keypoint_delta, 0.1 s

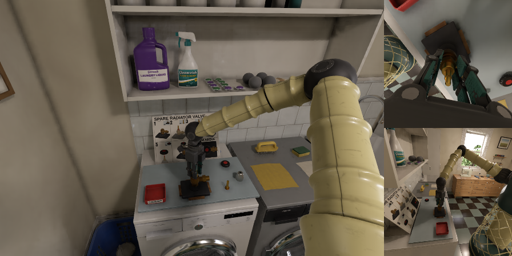R 13 625 680, 1 100 0, 58 -1 81, 30. Camera 760, 0 49 87, 100 0 0

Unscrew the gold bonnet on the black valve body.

R500498502526499518475500477
